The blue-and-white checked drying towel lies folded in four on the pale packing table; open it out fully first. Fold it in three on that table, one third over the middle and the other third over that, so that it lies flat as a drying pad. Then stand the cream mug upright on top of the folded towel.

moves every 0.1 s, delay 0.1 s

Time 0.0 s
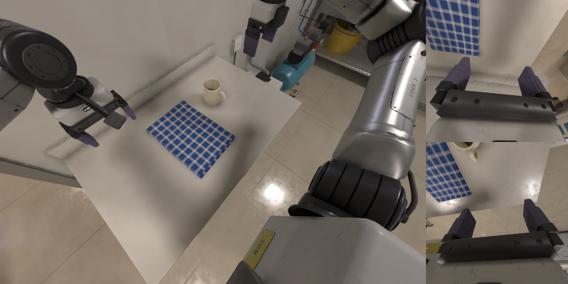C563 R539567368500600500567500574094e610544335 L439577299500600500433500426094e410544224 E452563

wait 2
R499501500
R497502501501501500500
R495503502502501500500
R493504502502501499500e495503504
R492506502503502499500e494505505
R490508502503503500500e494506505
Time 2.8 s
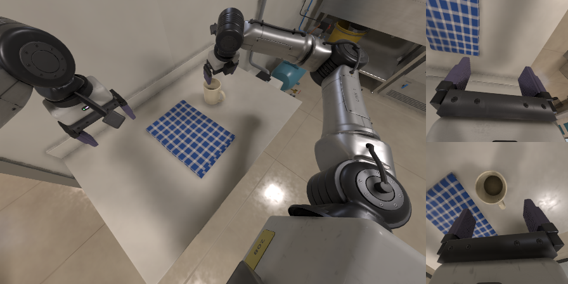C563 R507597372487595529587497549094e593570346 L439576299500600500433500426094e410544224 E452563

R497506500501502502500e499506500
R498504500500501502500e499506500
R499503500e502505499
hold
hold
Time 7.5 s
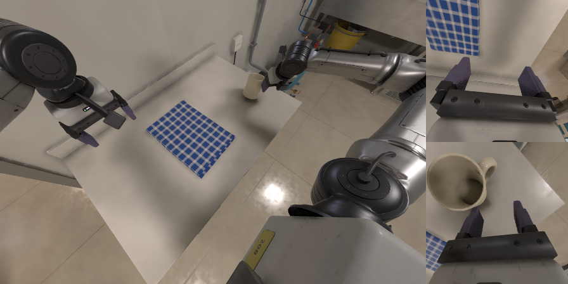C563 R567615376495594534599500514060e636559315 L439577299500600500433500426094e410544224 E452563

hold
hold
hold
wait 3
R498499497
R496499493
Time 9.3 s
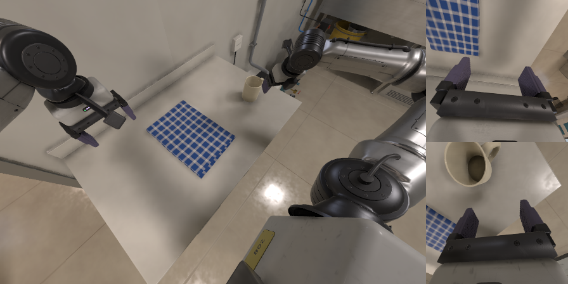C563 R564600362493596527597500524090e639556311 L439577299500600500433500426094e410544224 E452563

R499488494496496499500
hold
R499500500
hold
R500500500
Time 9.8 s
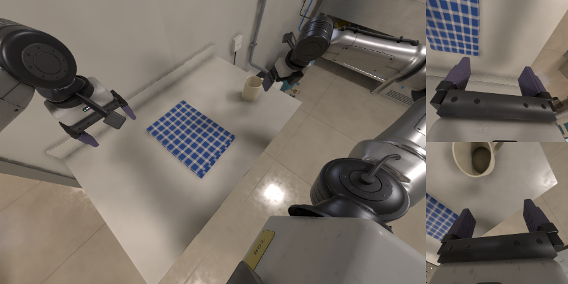C563 R564597360493597523596500527094e639556311 L439577299500600500433500426094e410544224 E452563

hold
R500499500 L500498500
R500494500e500497500 L500494500e500494500
R500487500e500490500 L500488500e500487500
R500482500e500483500 L500482500e500482500
R500477500e500481500 L500477500e500479500
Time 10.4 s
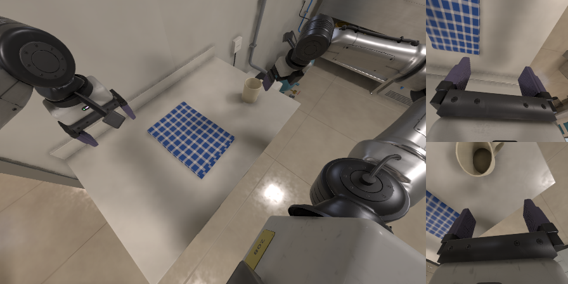C563 R564597360493597523596500527094e639557311 L439576299500600500433500426094e411544224 E452563

R500475500e500480500 L500475500e501478500
R500480500e500481500 L500480500e500481500
R500481500e500481500 L500481500e500481500
R500481500e500481500 L500481500e500481500
R500482501e500481500 L500482501e500482500
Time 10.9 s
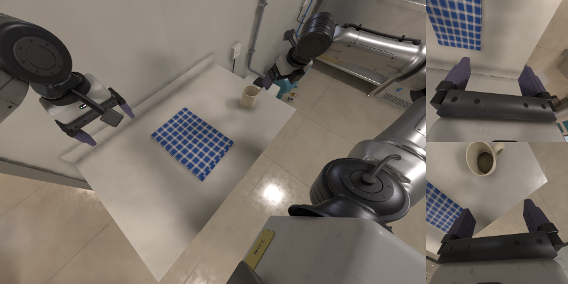C563 R564595360493597523596500527094e639558312 L439575299500600500433500426094e411544224 E452563

R500481500e500481500 L500482500e500481500
R500481500e500481500 L500481500e500481500
R500482500e500482500 L500481500e500481500
R500482500e500481500 L500481500e500482500
R500481500e500481500 L500482500e500482500
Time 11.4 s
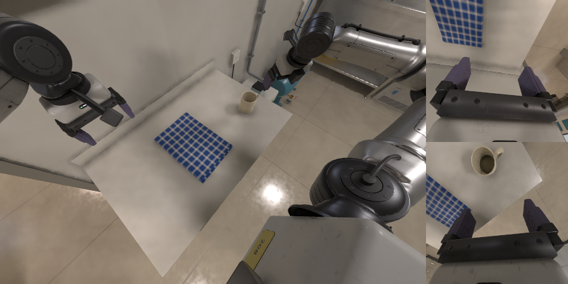C563 R564595360493597523596500527094e639557312 L439575299500600500433500426094e411543224 E452563

R500482500e500482500 L500483500e500482500
R500483500e500482500 L500483500e500482500
R500483500e500482500 L500482500e500482500
R500483500e500482500 L500483500e499483500
R500487500e500481500 L500487500e499484500
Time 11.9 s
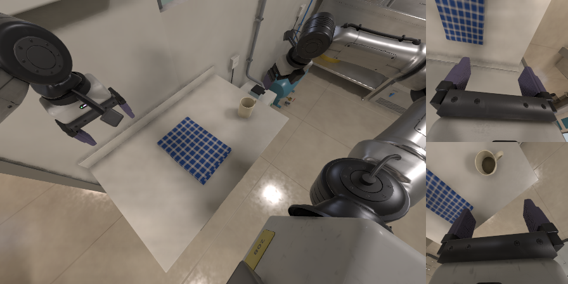C563 R564596360493597523596500527094e639557312 L439575299500600500433500426094e411544224 E452563

R499494500e500487500 L500494500
R500499500e500496500
Re500501500
hold
hold
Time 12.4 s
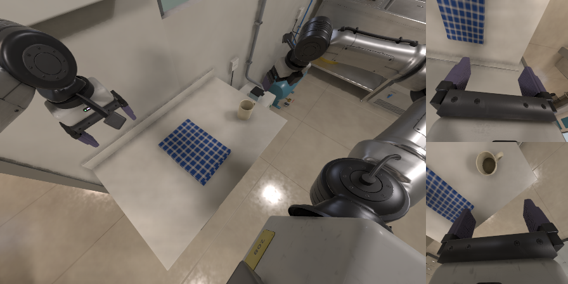C563 R564597360493597523596500527094e639557312 L439577299500600500433500426094e410544224 E452563

hold
B500500497
B500501491
B500502482
B500503473
B500504464
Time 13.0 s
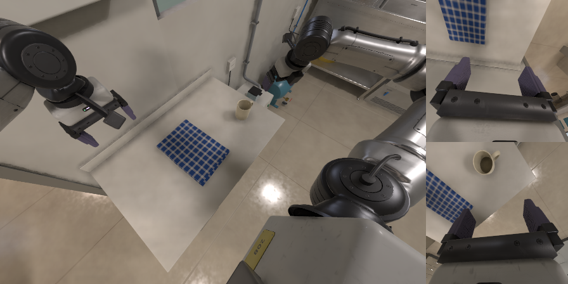C563 R564597360493597523596500527094e640557310 L439577299500600500433500426094e411544225 E452563

B500505457
B499506450
B499507443
B499508436
B498509431
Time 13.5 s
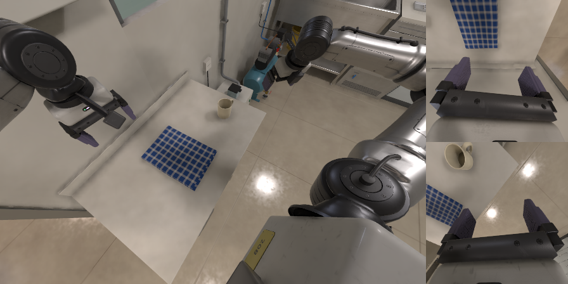C563 R564597360493597523596500527094e642557308 L439577299500600500433500426094e411544226 E452563

B498509428
B497509424
B496509421
B496510420
B495510419
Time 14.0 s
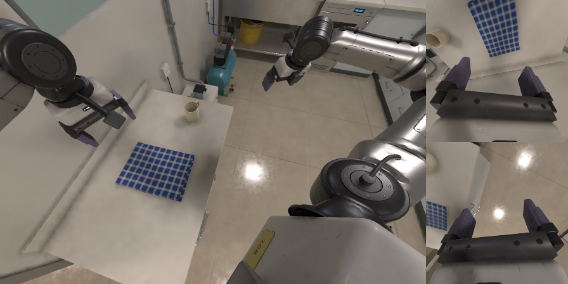C563 R564597360493597523596500527094e642557307 L439577299500600500433500426094e411544227 E452563

B494509419
B494508420
B494508422
B494507425
B494506429
